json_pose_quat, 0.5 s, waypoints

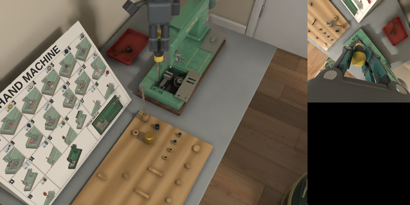R 902 9 236, 0 1 -100, 32 -95 -1, 27. Base. Camera 727 605 840, 17 -54 -82, -96 -29 -1
{"arm": {"position": [0.902, 0.009, 0.236], "rotation": [0.004, -0.987, -0.160, 0.001], "gripper": 0.027}, "base": [0.000, 0.000, 0.000]}

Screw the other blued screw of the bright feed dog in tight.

{"arm": {"position": [0.902, 0.008, 0.236], "rotation": [0.002, -0.777, -0.630, -0.003], "gripper": 0.000}}
